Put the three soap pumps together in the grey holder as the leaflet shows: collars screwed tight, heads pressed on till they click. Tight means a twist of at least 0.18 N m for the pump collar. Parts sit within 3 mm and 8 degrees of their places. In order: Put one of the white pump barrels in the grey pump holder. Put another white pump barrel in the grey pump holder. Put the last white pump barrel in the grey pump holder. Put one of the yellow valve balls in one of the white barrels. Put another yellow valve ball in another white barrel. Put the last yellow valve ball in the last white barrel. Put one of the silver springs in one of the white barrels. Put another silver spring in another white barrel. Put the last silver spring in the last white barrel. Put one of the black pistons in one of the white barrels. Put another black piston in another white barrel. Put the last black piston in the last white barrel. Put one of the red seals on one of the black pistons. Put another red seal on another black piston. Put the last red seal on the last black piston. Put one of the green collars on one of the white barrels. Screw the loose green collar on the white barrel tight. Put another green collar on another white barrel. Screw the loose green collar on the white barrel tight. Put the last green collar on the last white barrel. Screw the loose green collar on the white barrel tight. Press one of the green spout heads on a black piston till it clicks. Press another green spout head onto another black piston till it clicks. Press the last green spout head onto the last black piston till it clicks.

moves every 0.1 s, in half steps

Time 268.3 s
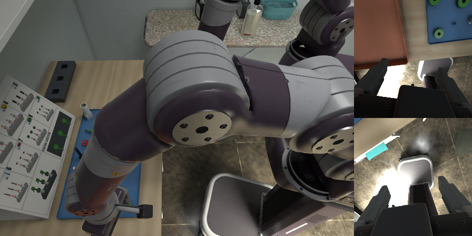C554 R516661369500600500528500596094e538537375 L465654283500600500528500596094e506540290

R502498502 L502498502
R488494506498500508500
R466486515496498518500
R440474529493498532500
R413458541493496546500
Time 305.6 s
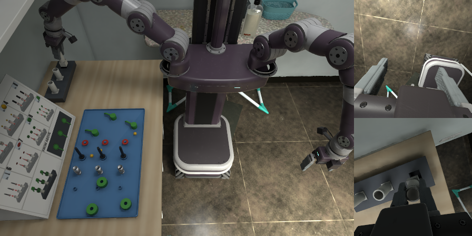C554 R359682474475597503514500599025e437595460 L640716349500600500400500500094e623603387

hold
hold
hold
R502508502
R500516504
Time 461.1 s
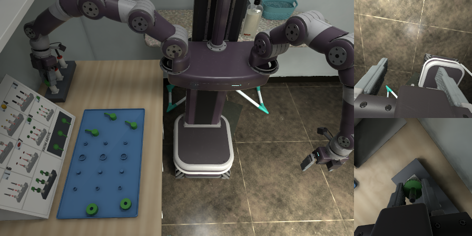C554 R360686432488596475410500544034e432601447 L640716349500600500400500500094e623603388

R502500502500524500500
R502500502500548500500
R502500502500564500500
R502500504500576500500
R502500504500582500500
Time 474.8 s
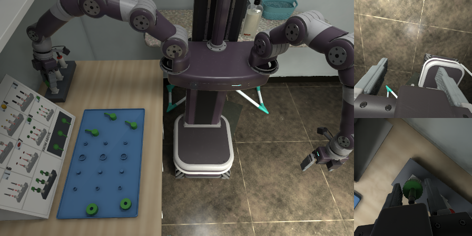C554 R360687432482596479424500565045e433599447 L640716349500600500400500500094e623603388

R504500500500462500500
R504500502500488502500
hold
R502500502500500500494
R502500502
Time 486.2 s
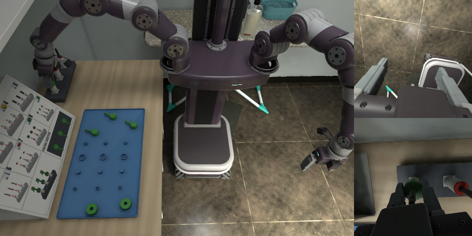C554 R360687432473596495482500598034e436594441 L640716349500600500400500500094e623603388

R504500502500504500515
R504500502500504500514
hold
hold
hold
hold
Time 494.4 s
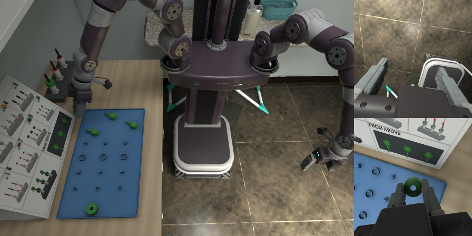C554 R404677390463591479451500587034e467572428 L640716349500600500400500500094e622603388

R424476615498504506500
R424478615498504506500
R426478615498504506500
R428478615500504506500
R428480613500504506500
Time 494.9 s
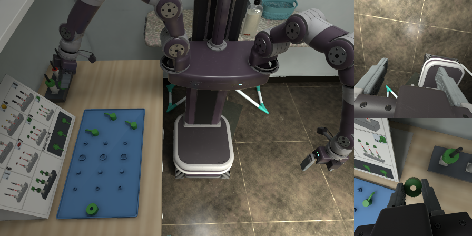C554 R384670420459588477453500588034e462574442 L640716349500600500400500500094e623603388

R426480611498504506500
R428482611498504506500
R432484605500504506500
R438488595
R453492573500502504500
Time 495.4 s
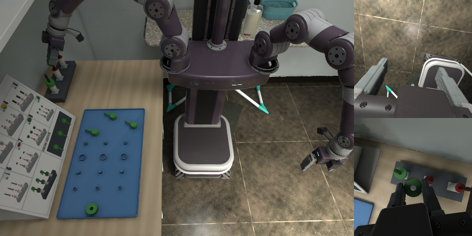C554 R365666448455586477455500589034e452581454 L640716349500600500400500500094e623603388

R469494550
R486496526500502502500
hold
hold
hold
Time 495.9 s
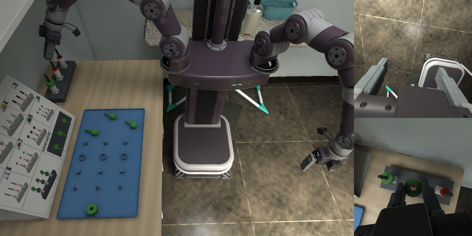C554 R360665454454586478456500590034e449583457 L640716349500600500400500500094e623603388

hold
hold
R502500502
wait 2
R504514500
R504526500
R502526502
R504522502
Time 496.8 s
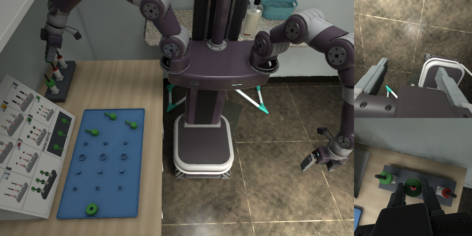C554 R360669454454586478456500590034e447585457 L640716349500600500400500500094e623603388

R504516502
R502512502
R500508500
R500506500
R500504500
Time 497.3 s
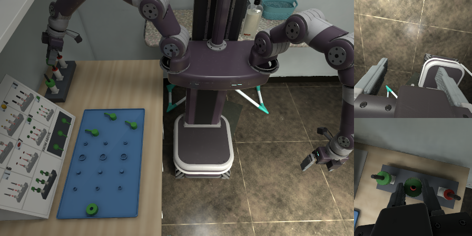C554 R360673454454586478456500590034e446586457 L640716349500600500400500500094e623603388

R498504500
R500504500
R504504502
R508504504
R508506506
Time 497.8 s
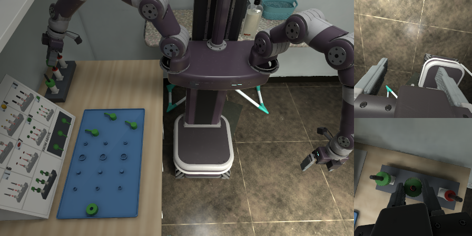C554 R359674454454586478456500590034e446587457 L640716349500600500400500500094e623603388

R506508504502500498500
R504510502504500494500
R502510502506500486500
R502510502508500482500
R504514504
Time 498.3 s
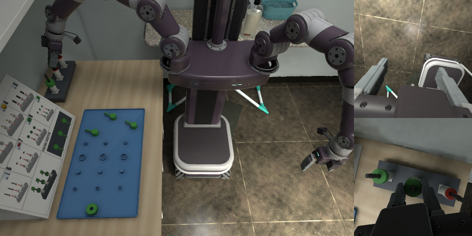C554 R360677454462591482456500590034e443589456 L640716349500600500400500500094e623603388

R506514504
R506512504
R504510504
R504510502
R504508502
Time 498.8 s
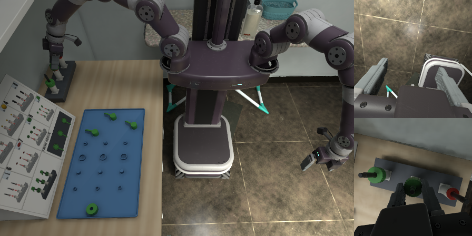C554 R360680454462591482456499590034e442590456 L640716349500600500400500500094e623603388

R502506502
R500506502
R500504500502500496500
R500504500504500490500
R500504500506500486500
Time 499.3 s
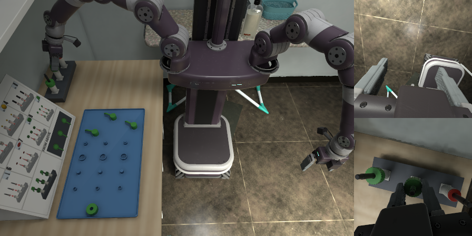C554 R360682454465592483456500590034e440592456 L640716349500600500400500500094e623603388

R500504500508500486500
R502504502508500486500
R504504502506500488500
hold
hold
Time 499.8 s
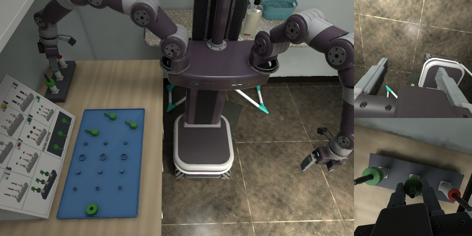C554 R360682454476596489456499590034e436595454 L640716349500600500400500500094e623603388

R504502502500500498500
hold
hold
R504502502500500500514
R504502502500500500512
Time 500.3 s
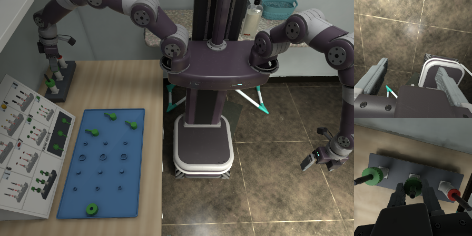C554 R360682454477597490456499590034e436595454 L640716349500600500400500500094e623603388

hold
R502500502
hold
hold
R502506502498476502500
R500514500496452502500
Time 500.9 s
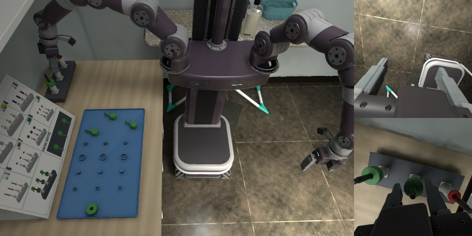C554 R360683454477597489454499589046e435596455 L640716349500600500400500500094e623603388

R500510502496444502500
R502502502498446502482
R504500502498468502500
R502498502500490502500
hold
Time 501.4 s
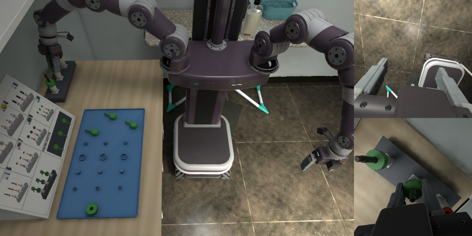C554 R359685454483596478422500563034e433600458 L640716349500600500400500500094e623603388

R502498502500504500500
R502498502500522500493
R502500502500544500504
R502500502500562500500
R502500502500572500500
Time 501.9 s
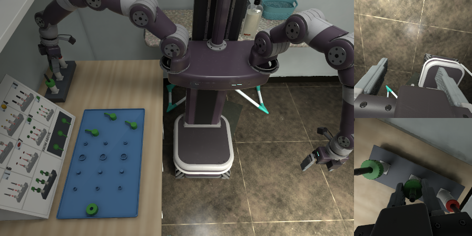C554 R359685454478596483439500579034e435597455 L640716349500600500400500500094e623603388

R502500502500578500500
R502498502498578500500
R504498504498578502500
R504498502500580502500
R502498502498580500500
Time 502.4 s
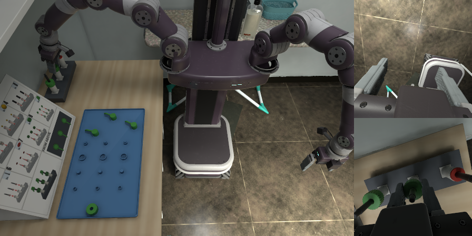C554 R359685454472596505516500599034e437594450 L640716349500600500400500500094e623603388

R502500502498578500500
R502500502498578500500
R502500502498578500500
R504500502500568502500
R504500502500554502514
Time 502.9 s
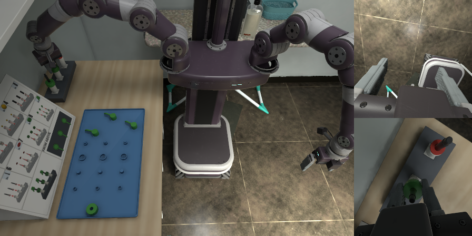C554 R360685454483596522577499564034e433599445 L640716349500600500400500500094e623603388

R502500502498532502511
hold
hold
R504498502500494500500
R504498502500474500500
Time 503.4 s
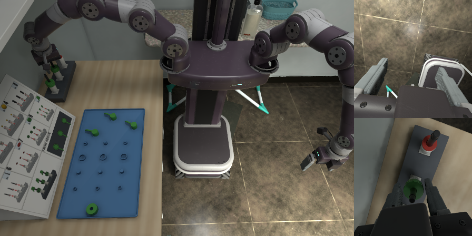C554 R359685454485596523585500553045e432600444 L640716349500600500400500500094e623603388

R502500502500448500500
R502498502500426500500
R502498500500412500500
R502498500498408500500
R502500502498406500500
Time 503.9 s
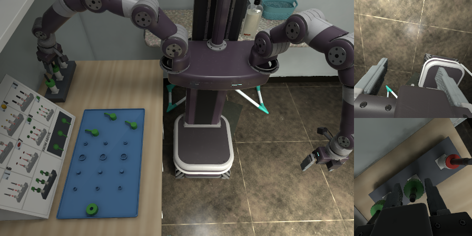C554 R359685454474596508530500595045e436595449 L640716349500600500400500500094e623603388

R502500502500406500500
R504500502500406500500
R504500500500406500500
R502498500500408500500
R504500502498420500500
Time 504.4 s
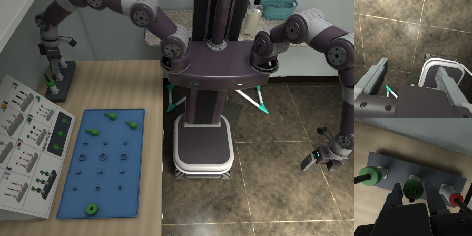C554 R359685454476596487452500588045e435597455 L640716349500600500400500500094e623603388

R504500502498436502483
R504500502500464502500
R504498500500488500500
hold
R502500502500504500500
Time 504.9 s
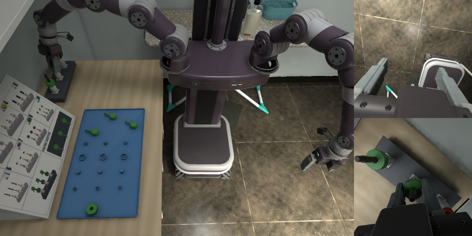C554 R360685454483596479422500563034e433600457 L640716349500600500400500500094e623603388

R502500502500522500493
R502498502500544500504
R502498502500562500500
R502500504500572500500
R502500504500578502500
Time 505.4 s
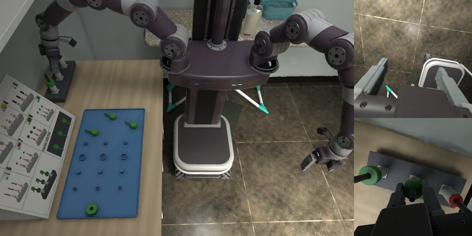C554 R359685454475596488457500590034e435596455 L640716349500600500400500500094e623603388

R502498502500578500500
R502498504498578500500
R502500504498580500500
R504500502500580500500
R504500502500578500500
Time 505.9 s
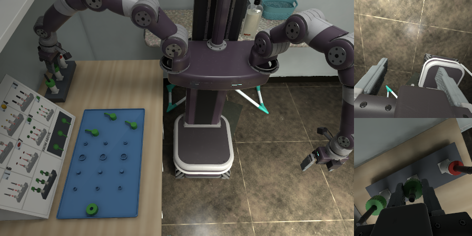C554 R359685454474596509531500595034e436595448 L640716349500600500400500500094e623603388

R504500502500578502500
R504498504500578502500
R502498502498568500500
R502500502498554500514
R502500502500530502511
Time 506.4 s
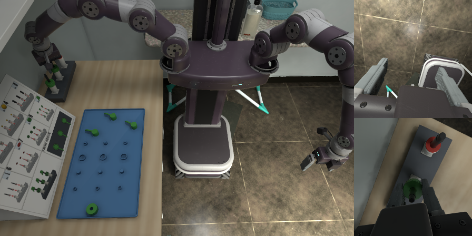C554 R360685454485596523583499556034e432600444 L640716349500600500400500500094e623603388

R502500502500510502500
hold
hold
hold
R504498502500494500500
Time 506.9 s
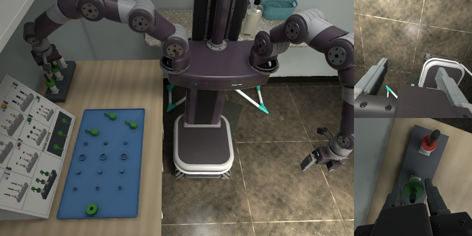C554 R359685454486596523585500552045e432600444 L640716349500600500400500500094e623603388

R504498502500474500500
R502500502500450500500
R502498500498426500500
R502498500498412500500
R502498502500408502500
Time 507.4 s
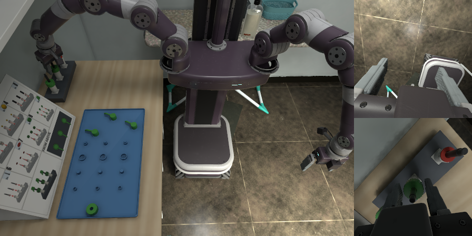C554 R359685454477596515554500584045e435596447 L640716349500600500400500500094e623603388

R502500502500406502500
R502500502500406500500
R502498502500406500500
R502498500500404500500
R504500500500408500500
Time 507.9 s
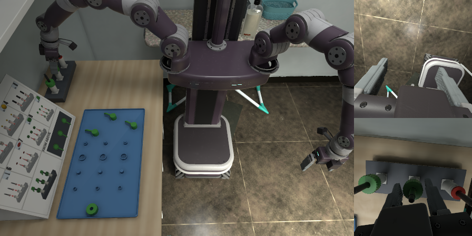C554 R359685454475596489460500592045e436596454 L640716349500600500400500500094e623603388

R504500502500420500500
R502500502500436500483
R504500502498464500500
R504500502498488500500
hold
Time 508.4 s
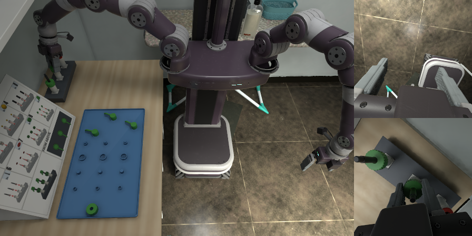C554 R359685454483596478422500563034e433600458 L640716349500600500400500500094e623603388

R504500502500500500493
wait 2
R502500502500500500504
R502500502500504500500
R502500502500522500500
R504500502500544500500
R504500502500562500500
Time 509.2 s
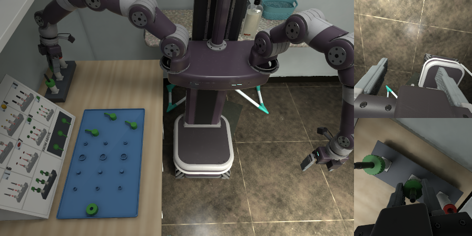C554 R359685454479596482434500575034e434598457 L640716349500600500400500500094e623603388

R502502502500572500500
R502500502500576500500
R502500502498578500500
R502502502498580500500
R502502502498580500500
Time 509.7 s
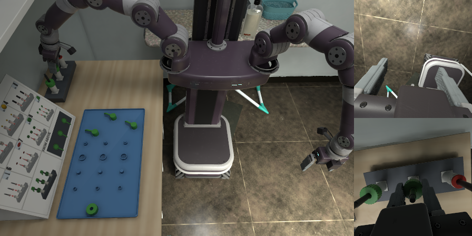C554 R359685454472596499493499600034e436594451 L640716349500600500400500500094e623603388

R502502502498580500500
R502500502498578500500
R502500502498578500500
R504500502498578502500
R504500502498568502500
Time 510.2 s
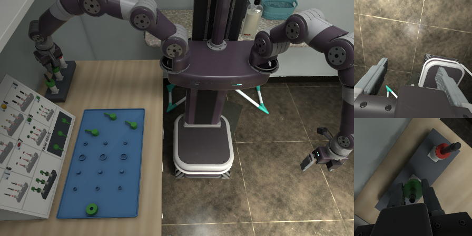C554 R360685454481596520569499572034e434597445 L640716349500600500400500500094e623603388

R502500502498554502514
R502500500498530502511
hold
hold
R504500504500496500500
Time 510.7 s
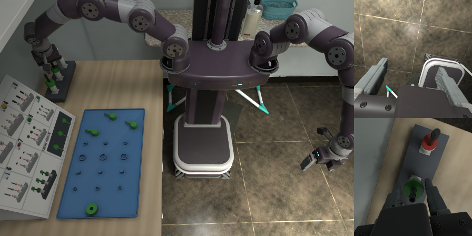C554 R360685454485596523585500553045e432600444 L640716349500600500400500500094e623603388

R502500502500474500500
R500498502500448500500
R502498502500426500500
R504500502498414500500
R502498502498408500500
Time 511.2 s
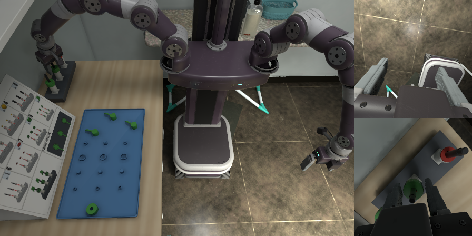C554 R359686454476596513547500588045e435596447 L640716349500600500400500500094e623603388

R502498500500406500500
R502500500500406500500
R502500502500406500500
R502498502500404500500
R504498500500408500500
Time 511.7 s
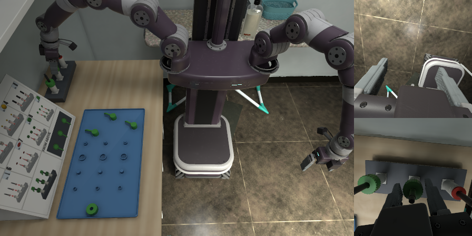C554 R359685454475596489460500592045e435596454 L640716349500600500400500500094e623603388

R504500500498420502500
R504500502498436502483
R504500502500464500500
R504500500500488500500
hold
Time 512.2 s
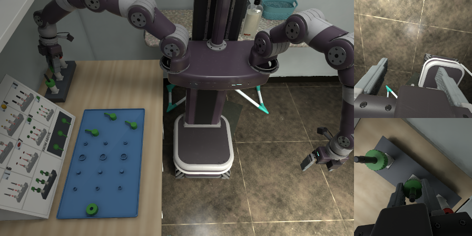C554 R359685454483596478422500563034e433600457 L640716349500600500400500500094e623603388

R502500502500504500500
R502500502500522500493
R502500502500544500504
R504500502500562500500
R502500504500572500500
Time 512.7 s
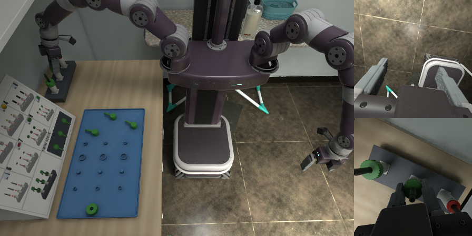C554 R359685454478596483439500579034e435597455 L640716349500600500400500500094e623603388

R502500504498578500500
R502500502498578500500
R502500502500578500500
R504500502498580500500
R502500502498580500500
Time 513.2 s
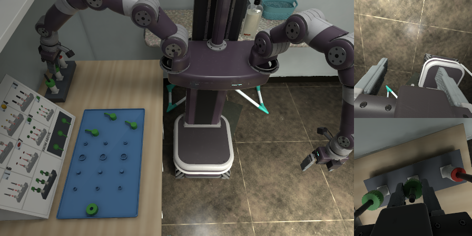C554 R359686454472596505516500599034e436594450 L640716349500600500400500500094e623603388

R502500502498578500500
R504500502498578500500
R504500502498578500500
R502500502498568500500
R502498502498554502515
